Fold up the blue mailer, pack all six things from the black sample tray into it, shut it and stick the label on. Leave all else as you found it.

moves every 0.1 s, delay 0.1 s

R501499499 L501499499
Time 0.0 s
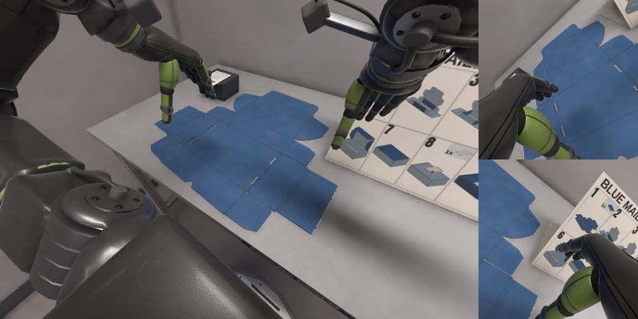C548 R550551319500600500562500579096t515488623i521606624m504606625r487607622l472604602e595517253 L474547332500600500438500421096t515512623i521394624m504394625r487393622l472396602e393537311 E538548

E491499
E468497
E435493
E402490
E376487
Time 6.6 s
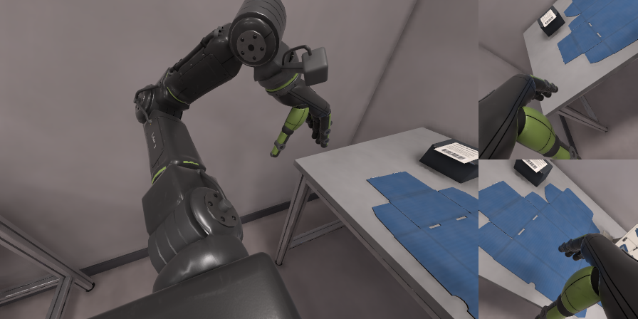C538 R588554276500600500594500534096t515488623i521606624m504606625r487607622l472604602e591520197 L530550328500600500406500466096t515512623i521394624m504394625r487393622l472396602e450539352 E570538

R500483499e500483501 L500483499e502487502
R500478499e499478501 L501477499e500479500
R501475499e498478501 L501474498e497473497
R500476499e499479502 L501475498e498476498
R500479499e500480502 L500479499e501482501
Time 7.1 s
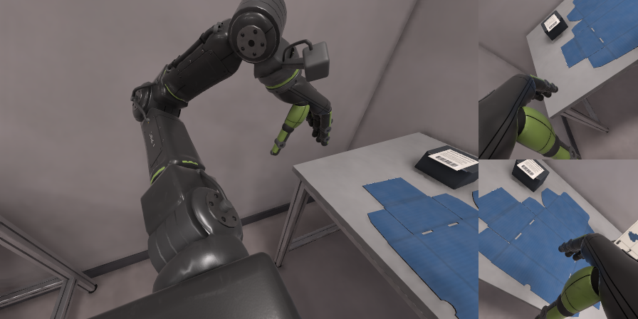C538 R588552276500600500594500534096t515488623i521606624m504606625r487607622l472604602e591519197 L530549328500600500406500466096t515512623i521394624m504394625r487393622l472396602e449536351 E570538

R500480499e500479501 L500479499e501482501
R500479499e499478501 L501478499e500480500
R500479499e500480501 L501478499e501481501
R501479499e500480501 L500478499e501481501
R500479499e500479501 L500479499e501482501
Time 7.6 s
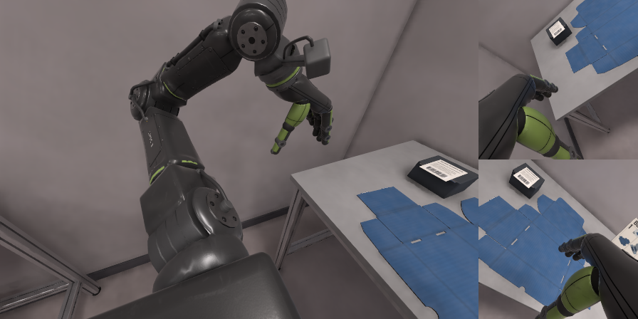C538 R588553276500600500594500534096t515488623i521606624m504606625r487607622l472604602e591520197 L530549328500600500406500466096t515512623i521394624m504394625r487393622l472396602e449538352 E570538

R500480499e500479501 L500480499e502483502
R500484499e501481501 L500484498e505489505
R500491499 L501490498
hold
hold
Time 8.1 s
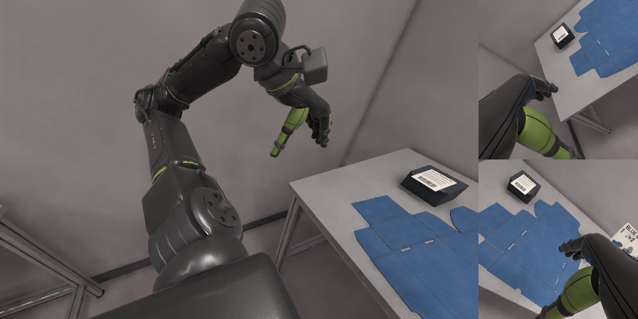C538 R588554276500600500594500534096t515488623i521606624m504606625r487607622l472604602e591521196 L530551328500600500406500466096t515512623i521394624m504394625r487393622l472396602e450540352 E570538

hold
hold
hold
L500499499 E493501
E473505
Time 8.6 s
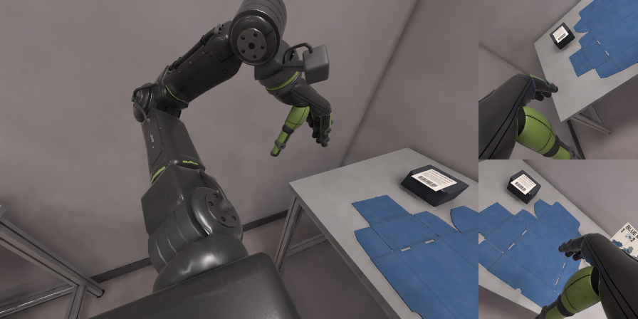C538 R588554276500600500594500534096t515488623i521606624m504606625r487607622l472604602e591520197 L530550328500600500406500466096t515512623i521394624m504394625r487393622l472396602e450539352 E570538

E442511
E409518
E381524
E361528
E352530
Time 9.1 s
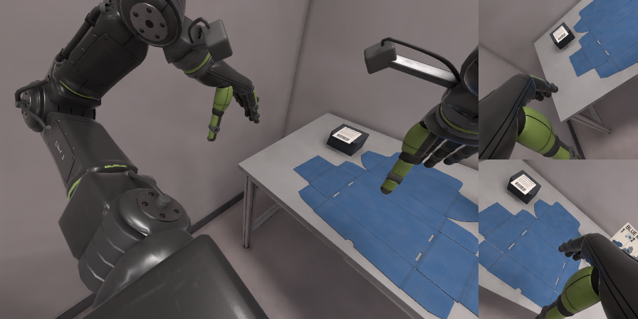C543 R562552309500600500572500569096t515488623i521606624m504606625r487607622l472604602e597519237 L488549333500600500428500431096t515512623i521394624m504394625r487393622l472396602e405538323 E546543

E355529
E369526
E393521
E426515
hold
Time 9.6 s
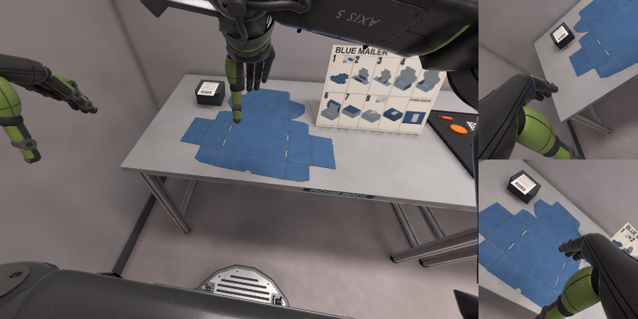C551 R495550334500600500510500600096t515488623i521606624m504606625r487607622l472604602e568516302 L424546303500600500490500400096t515512623i521394624m504394625r487393622l472396602e367535241 E505551

hold
hold
hold
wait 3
Lt504498501i500498499
Lt531479502i501490496m500493499r500498499
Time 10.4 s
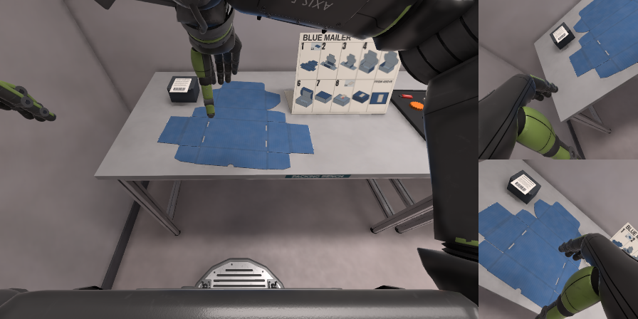C552 R485549333500600500500500600096t515488623i521606624m504606625r487607622l472604602e561516309 L417546296500600500500500400096t515512623i521394624m504394625r487393622l472396602e367535229 E500552

Lt555449491i503474485m500482496r499488496l498497498
Lt554422471i505467477m500469489r497480491l494491493
Lt520412454i505472477m500463480r496468480l490485487
Lt489433460i503483483m500476485r496476482l490483483
Lt480463477i501492492m501488490l493489488
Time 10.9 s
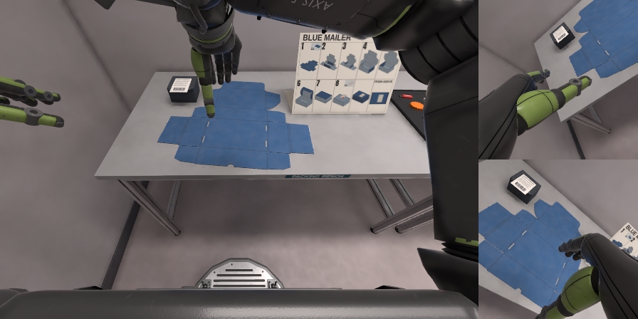C552 R485549333500600500500500600096t515488623i521606624m504606625r487607622l472604602e561516309 L417546296500600500500500400041t573412584i526361602m504352608r484361604l463384593e367535229 E500552

Lt485486492i500496495m501494494r499494494l497494493
Lt494494496i500498497l499496495
R503500501t500510501i500490501m500489500r500489500l500492504 L501501501500501500500t495496498l499497497
R505502506t500509502i500495501m500497500r500494500l500496502e504498499 L500504504501503499500t496498499
R507505510t500504501m500498500r500498500l500499501 L500507507502506499500t497499500r500500499l499497497e495524515
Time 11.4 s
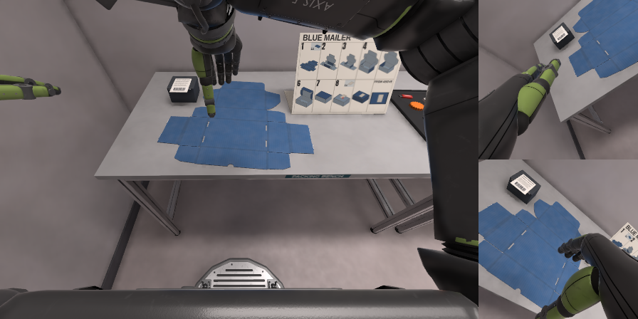C552 R486550334500600500500500600092t515493624i521599626m504601625r488601622l472600604e561516309 L417546297501600500499500400030t557396574i526357597m505347602r482355598l460378587e366536230 E500552

R508505513500501500500t500504500i500496500m500495500r500496500l500501500e506496498 L499509510502507499500
R508506513m500495500r500496500l500496502 L498510510502507499500e501503486
R509505512m500495500r500496500l500498501 L498510509502507499500l500499498
R511509515t500509501i500496501m500497500r500498500l500497502 L496514513503509498500l500499498
R513512520500501500500t501524500i500488501m500493500 L494517519503511498500r500500501l500499499
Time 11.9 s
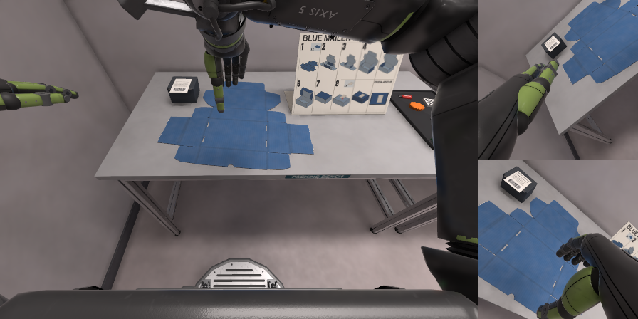C552 R490554342500600500501500600079t515501625i521594626m504595625r488596622l472597606e566517309 L415554303504600504483504402029t555396574i526357597m505347602r482355597l460378586e366542226 E500552

R513514522t500499500i500501500m500499500l500499500 L493519522504513497500l500499499
R513514522500501500500t500491499i500504499 L494520523504513497500
R512515521501502500500 L495520522504513497500l500499498
R511516520 L496520523504513498500r500500499
R513517521500501501500 L497521524504513498500
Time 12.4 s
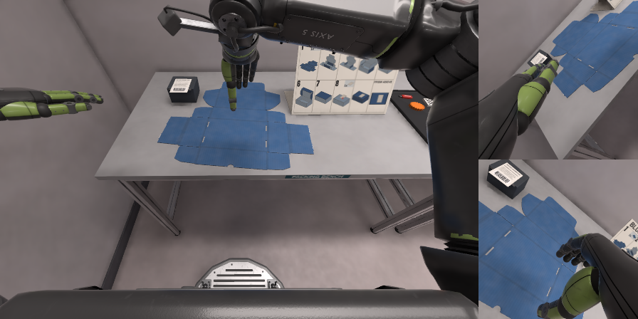C552 R496562353501600500503500600079t515500625i521594626m504594625r488595622l472595606e570522310 L412564315510599508462511408029t555396574i526357597m505347602r482355598l460377586e366542224 E500552

R514517521500501501500 L498522524504513497500r500500499l500499499
R512520520 L498521525504513497500
R509521518501502500500 L497519525504513497500l499498498
R507522517 L497519525504514498500l499498498
R506524516500501500500 L498519526505514498500
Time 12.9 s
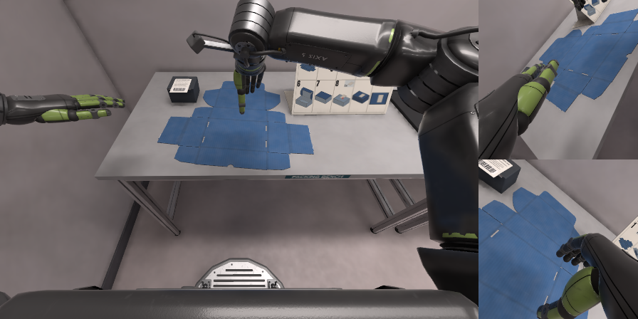C552 R501573364500600500506500600080t515499625i521594625m504594625r488595622l472596606e573529311 L410576329518598511441520422029t555396574i526357597m505347602r482355597l460377585e365546234 E500552

R507526514500501500500 L498520527504513497500
R508527512500502500500 L498520528504513497500l500501500
R507527509 L499521528504513498500l500501501
R505528507501502500500 L500521529504513498500
R503528504 L500520529504513498500
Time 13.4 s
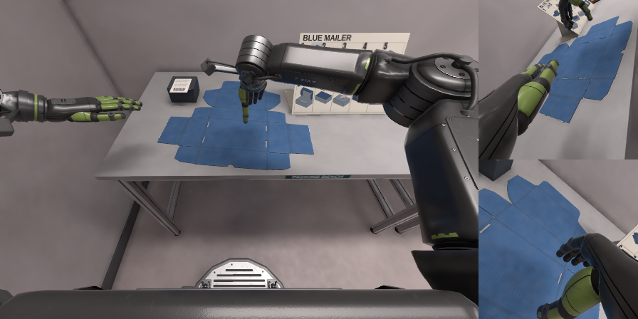C552 R505589371500600499508501600080t515499625i521594625m504594625r488595622l472596606e573537313 L409588345526596512424528441029t555396574i526357597m505347602r482355597l460377584e366555251 E500552

R501529502 L500519529504513498500
R501529500 L502518529504514498500
R501529499 L503517529504514498500e523514544
R502526499 L504516527504512498500
R501523499 L504515524504511498500
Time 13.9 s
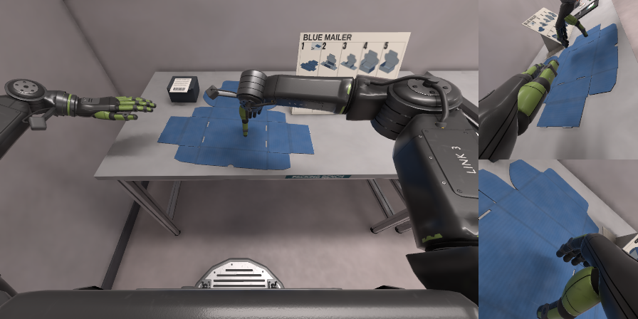C552 R505605372500600500509500600080t515499625i521594625m504594625r488595622l472596606e572545314 L410598361534593511414536465029t555396574i526357597m505347602r482355597l460377585e375565274 E500552

R501518499 L504512519503509499500
R501514499 L503509514502507500500
R501507499 L502503507501503500500
hold
hold
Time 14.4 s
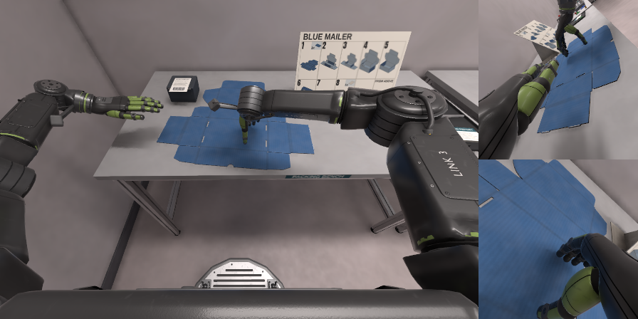C552 R505613372500600500509500600080t515499625i521594625m504594625r488595622l472596606e572550314 L411603369538592510411539477029t555396574i526357597m505347602r482355597l460377585e387567290 E500552

hold
L501499499
hold
R502499499
R503498499
hold
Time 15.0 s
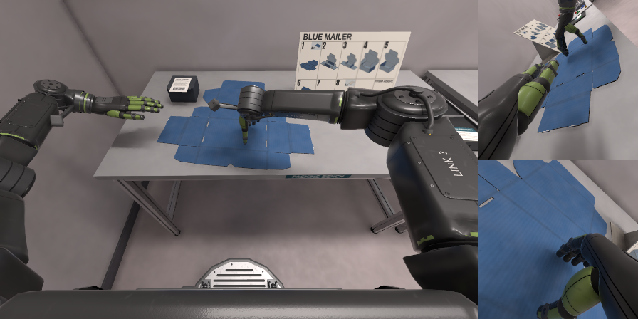C552 R505612372500600500509500600080t515499625i521594625m504594625r488595622l472596606e572550314 L411603369538592510411539477029t555396574i526357597m505347602r482355597l460377585e387567290 E500552

hold
hold
R500500498
R500502497
R500504497500501501500
R500504498
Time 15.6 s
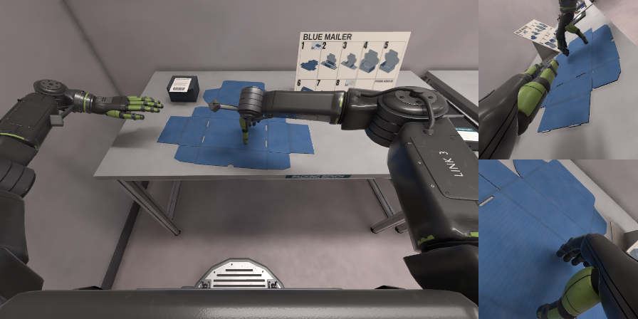C552 R505613372500600500509500600080t515499625i521594625m504594625r488595622l472596606e572550314 L411603369538592510411539477029t555396574i526357597m505347602r482355597l460377585e387567290 E500552

R500504499
R500505499
R500505499
R500505499
R500504499
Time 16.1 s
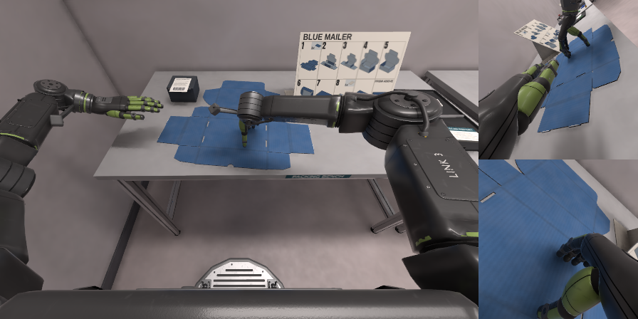C552 R505616372500600500510500600080t515499625i521594625m504594625r488595622l472596606e572552314 L411603369538592510411539477029t555396574i526357597m505347602r482355597l460377585e387567290 E500552

R501504498
R501504498
R501504499
R501499499500500500500
hold
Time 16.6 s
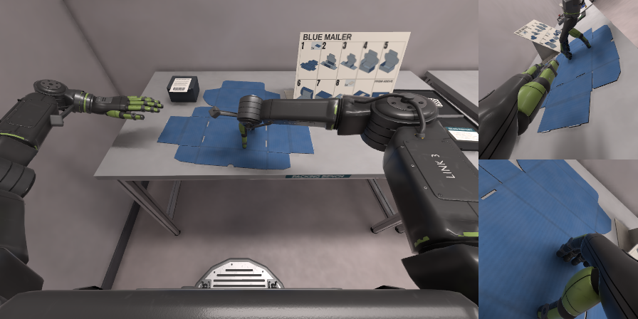C552 R505618372500600501510499600080t515499625i521594625m504594625r488595622l472596606e571553315 L411603369538592510411539477029t555396574i526357597m505347602r482355597l460377585e387567290 E500552

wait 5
R501500499
R501501499
R501502499
R501503499
hold
R501503498
R501503497m500501501
R501504494
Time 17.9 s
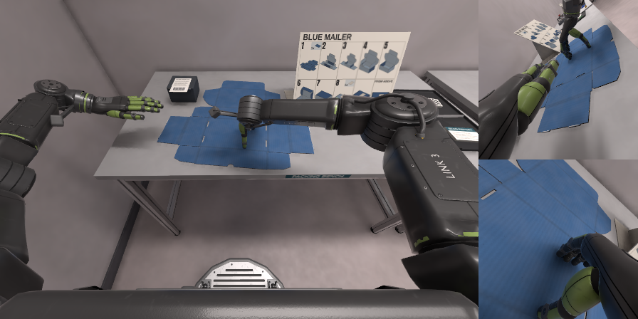C552 R505618372500600501510499600080t515499624i521594625m504594625r488595622l472596606e571553315 L411603369538592510411539477029t555396574i526357597m505347602r482355597l460377585e388567291 E500552

R502504491499499500500
R502504488
R503503485498499500500
R503504484t499503500i500498500m500499500
R503504484499499500500t500509500i500495500m500496500
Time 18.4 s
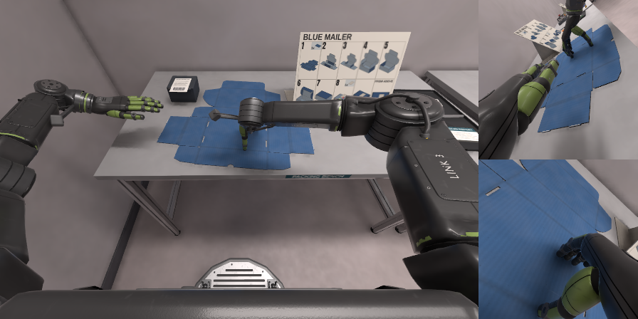C552 R505618367500600501508499600082t515500625i521594625m504600625r488595622l472596606e574553314 L411603369538592510411539477029t555396574i526357597m505347602r482355597l460377585e388567290 E500552

R502503485t500514501i500493501m500493501
R503504487499499499500m500494500
R503504490499499499500t499500500i500499500m500495500
R502504493t498493500i500502500m500498500
Rt497482499i500507499m500502500l501498501
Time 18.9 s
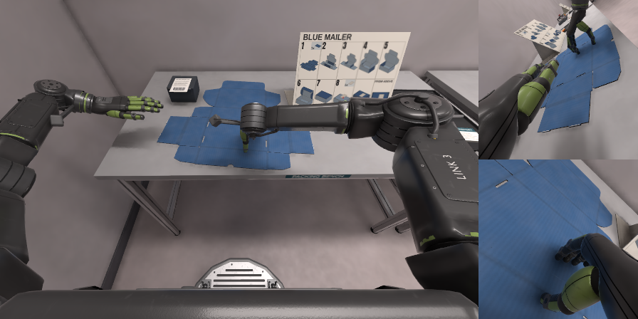C552 R505618362500600500507500600059t518516625i521587626m504592625r488595622l472596606e576553313 L411603369538592510411539477029t555396574i526357597m505347602r482355597l460377585e388567291 E500552

Rt497480498i500508499
R502504497t497481498i500505499m499502500
Rt500497500i500501500l500501500
Rt500501500i500502499
Rt501494499i500512496m500507499r500503499l500502499
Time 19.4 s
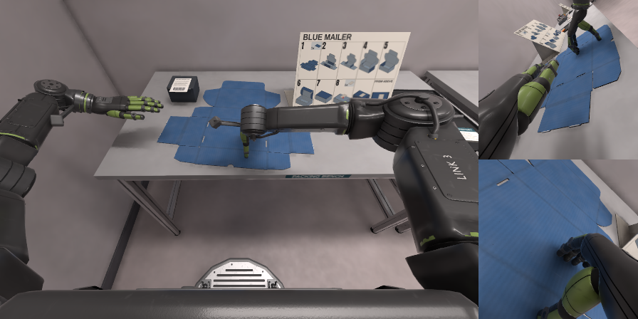C552 R505618362500600500507500600085t514494624i521595625m504594625r488595622l473594607e576553313 L411603369538592510411539477029t555396574i526357597m505347602r482355597l460377585e388567291 E500552

Rt500479493i500524490m500519494r500513496l499508496
Rt500471486i500528486m500531488r500523491l498518489
Rt502475484i500521487m500530486r500526488l497525482
Rt497487489i500512491r500523487l498522481
Rt500495494m500508494r500514491
